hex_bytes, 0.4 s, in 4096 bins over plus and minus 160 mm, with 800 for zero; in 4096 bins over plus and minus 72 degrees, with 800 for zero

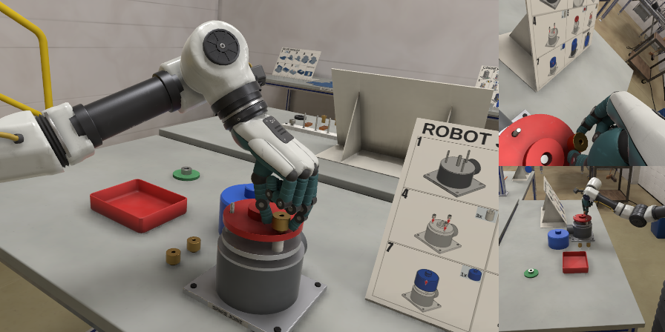R 61 237 477, 0 100 -1, 92 0 -39, 10, tips 15 29 124, 15 64 125, 6 44 71, -10 41 62, -21 40 56. Base. Camera 387, 3 33 94, 100 -8 0

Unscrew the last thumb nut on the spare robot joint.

7FB8037FB7FA80A49DFFF7FB8008017FC7F47FA8028027D28018077DA7FC8007E1800800800
